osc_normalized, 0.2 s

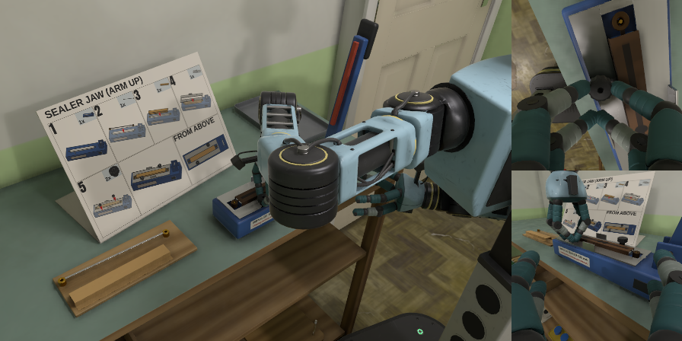R 206 194 93, 56 83 -1, 83 -56 0, 112, tips 19 -66 131, 19 66 131, -19 66 131, -19 -66 131. L 259 390 82, 1 -1 -100, 100 -4 1, 18, tips 18 21 130, 19 -13 130, -19 -5 130, -19 5 130. Base. Camera -430 750 757, 71 -33 -62, -39 -92 4

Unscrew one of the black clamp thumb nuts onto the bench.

[0.000, 0.000, 0.000, 0.000, 0.000, 0.000, -1.00, 0.000, 0.000, 0.000, 0.000, 0.000, 0.000, 0.000, 0.000, 0.000, 0.000, 0.000, 0.000, 0.000, 0.000, 0.000, 0.000, 0.000, 0.000, 0.95, -0.001, 0.022, 0.014, 0.000, -0.027, 0.025, 0.000, -0.033, 0.030, 0.000, 0.034, 0.030, 0.000, 0.000, 0.000]
